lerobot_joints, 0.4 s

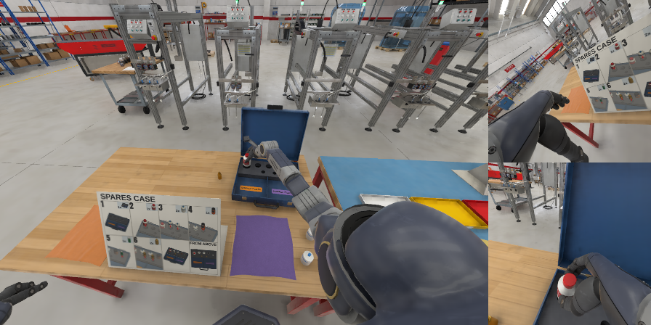R joints 37 54 -42 41 38 -41 37, 722 -389 97, 32 39 -87, 77 -64 0, 36, tips 15 21 124, 24 72 125, 6 74 125, -10 42 56, -22 42 51. L joints 38 5 17 141 40 -105 -30, 338 324 241, 26 0 -97, -97 0 -26, 96, tips 15 12 123, 21 -106 124, 4 -106 125, -13 -107 122, -28 -104 102. Torso joints 635. Base. Head -28 42. Camera 107 -40 703, 65 -35 -67, -47 -88 0
{"right_j1.pos": 36.5, "right_j2.pos": 54.3, "right_j3.pos": -41.8, "right_j4.pos": 40.9, "right_j5.pos": 37.8, "right_j6.pos": -41.3, "right_j7.pos": 36.8, "right_grip.pos": 38, "right_thumb_x.pos": 15.4, "right_thumb_y.pos": 21.4, "right_thumb_z.pos": 124.4, "right_index_x.pos": 24.2, "right_index_y.pos": 71.6, "right_index_z.pos": 125.4, "right_middle_x.pos": 6.2, "right_middle_y.pos": 73.9, "right_middle_z.pos": 124.9, "right_ring_x.pos": -10.1, "right_ring_y.pos": 42.3, "right_ring_z.pos": 56.0, "right_little_x.pos": -22.0, "right_little_y.pos": 42.0, "right_little_z.pos": 51.0, "left_j1.pos": 38.0, "left_j2.pos": 4.9, "left_j3.pos": 16.7, "left_j4.pos": 140.6, "left_j5.pos": 40.4, "left_j6.pos": -105.0, "left_j7.pos": -29.6, "left_grip.pos": 100, "left_thumb_x.pos": 15.1, "left_thumb_y.pos": 12.0, "left_thumb_z.pos": 123.1, "left_index_x.pos": 21.1, "left_index_y.pos": -105.7, "left_index_z.pos": 124.2, "left_middle_x.pos": 4.0, "left_middle_y.pos": -106.2, "left_middle_z.pos": 125.3, "left_ring_x.pos": -12.5, "left_ring_y.pos": -106.9, "left_ring_z.pos": 121.5, "left_little_x.pos": -28.1, "left_little_y.pos": -104.4, "left_little_z.pos": 102.2, "t1.pos": 634.7, "forward.pos": 0.0, "left.pos": 0.0, "turn_left.pos": 0.0, "pan.pos": -28.1, "tilt.pos": 42.0}

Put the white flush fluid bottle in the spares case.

{"right_j1.pos": 36.1, "right_j2.pos": 54.0, "right_j3.pos": -41.6, "right_j4.pos": 39.9, "right_j5.pos": 37.8, "right_j6.pos": -40.2, "right_j7.pos": 36.5, "right_grip.pos": 23, "right_thumb_x.pos": 16.8, "right_thumb_y.pos": 42.8, "right_thumb_z.pos": 119.2, "right_index_x.pos": 22.8, "right_index_y.pos": 61.5, "right_index_z.pos": 123.3, "right_middle_x.pos": 6.0, "right_middle_y.pos": 63.9, "right_middle_z.pos": 122.0, "right_ring_x.pos": -10.5, "right_ring_y.pos": 41.8, "right_ring_z.pos": 56.6, "right_little_x.pos": -21.5, "right_little_y.pos": 41.5, "right_little_z.pos": 51.3, "left_j1.pos": 38.1, "left_j2.pos": 4.9, "left_j3.pos": 16.7, "left_j4.pos": 140.6, "left_j5.pos": 40.4, "left_j6.pos": -105.0, "left_j7.pos": -29.7, "left_grip.pos": 100, "left_thumb_x.pos": 15.0, "left_thumb_y.pos": 12.0, "left_thumb_z.pos": 123.1, "left_index_x.pos": 21.1, "left_index_y.pos": -105.7, "left_index_z.pos": 124.2, "left_middle_x.pos": 4.0, "left_middle_y.pos": -106.2, "left_middle_z.pos": 125.3, "left_ring_x.pos": -12.6, "left_ring_y.pos": -106.9, "left_ring_z.pos": 121.5, "left_little_x.pos": -28.2, "left_little_y.pos": -104.4, "left_little_z.pos": 102.2, "t1.pos": 634.7, "forward.pos": -0.3, "left.pos": 0.0, "turn_left.pos": 0.0, "pan.pos": -28.1, "tilt.pos": 42.0}
